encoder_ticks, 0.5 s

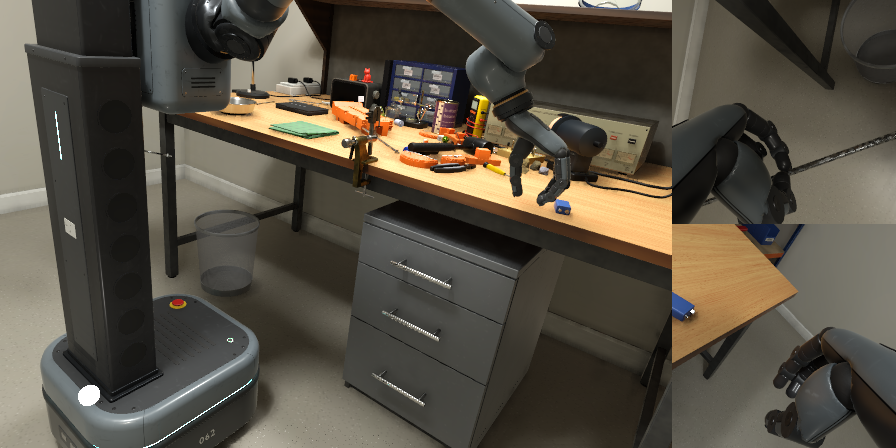R joints 47 135 -89 92 -88 38 -120, 283 -730 823, -1 1 -100, 21 -98 -1, 24, tips 17 27 123, 25 67 124, 6 67 125, -14 67 121. L joints 29 115 -89 124 60 -38 87, 249 520 613, -44 -27 -86, -50 -72 48, 0, tips 17 -37 107, 24 -53 109, 6 -45 64, -14 -43 57. Torso joints 486. Camera -538 -928 1044, 74 55 -38, 62 -78 10
2579,3585,1038,3098,1051,2486,681,24,17,27,123,25,67,124,6,67,125,-14,67,121,2377,3357,1030,3464,2734,1614,3036,0,17,-37,107,24,-53,109,6,-45,64,-14,-43,57,486

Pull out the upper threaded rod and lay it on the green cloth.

2577,3578,1034,3097,1045,2479,689,24,17,27,123,26,67,124,6,67,125,-15,68,121,2362,3346,1039,3455,2725,1617,3045,0,18,-41,106,24,-47,105,6,-45,64,-13,-43,57,539
